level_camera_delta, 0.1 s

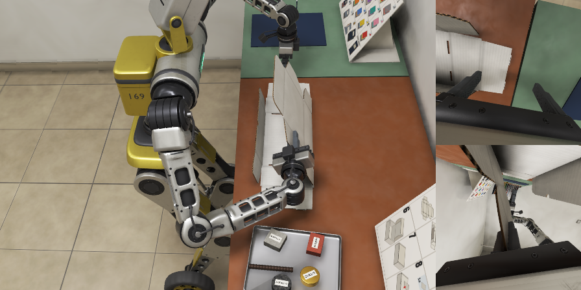R 148 1074 999, 11 0 99, -90 42 10, 3. L 165 1134 1411, 0 100 0, 13 0 99, 110. Base. Camera 1221, -6 74 67, 100 7 0

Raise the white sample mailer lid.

R521498503501499515497 L500500500500500500500
